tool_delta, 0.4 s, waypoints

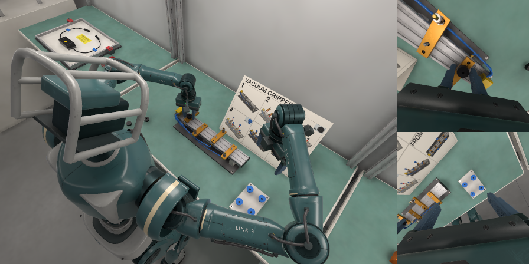R 240 647 387, 0 100 0, 33 0 -94, 110. L -42 828 728, 0 100 0, -95 0 30, 34. Base. Camera 923, 0 80 60, 100 0 0

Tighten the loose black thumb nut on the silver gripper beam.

R500500500 L500500500500500387500 B500500500
